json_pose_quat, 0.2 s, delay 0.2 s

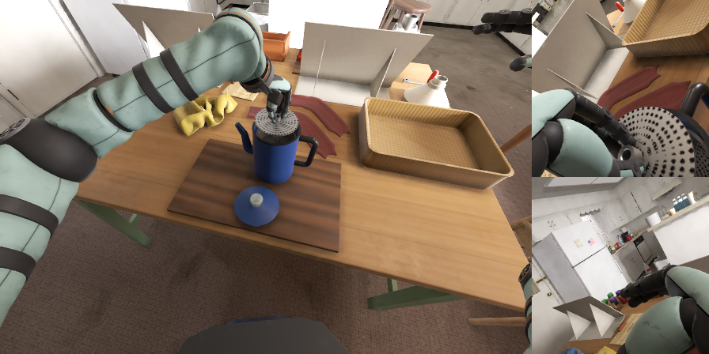R 452 -326 1174, 27 94 -19, 96 -26 11, 81, tips 13 -10 103, 18 89 104, 3 90 105. L 589 -77 973, 2 -3 -100, -72 69 -4, 11, tips 13 -28 104, 18 -52 105, 3 -51 105. Camera 196 -9 1268, 59 -7 -80, -9 -100 2
{"right": {"position": [0.452, -0.326, 1.174], "rotation": [0.354, -0.590, -0.496, -0.530], "gripper": 0.081, "thumb": [0.013, -0.010, 0.103], "index": [0.018, 0.089, 0.104], "middle": [0.003, 0.090, 0.105]}, "left": {"position": [0.589, -0.077, 0.973], "rotation": [0.004, -0.390, 0.920, -0.018], "gripper": 0.011, "thumb": [0.013, -0.028, 0.104], "index": [0.018, -0.052, 0.105], "middle": [0.003, -0.051, 0.105]}}

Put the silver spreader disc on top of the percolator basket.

{"right": {"position": [0.452, -0.327, 1.174]}, "left": {"position": [0.589, -0.077, 0.961], "gripper": 0.000, "thumb": [0.014, -0.035, 0.102], "index": [0.017, -0.046, 0.103], "middle": [0.003, -0.049, 0.104]}}
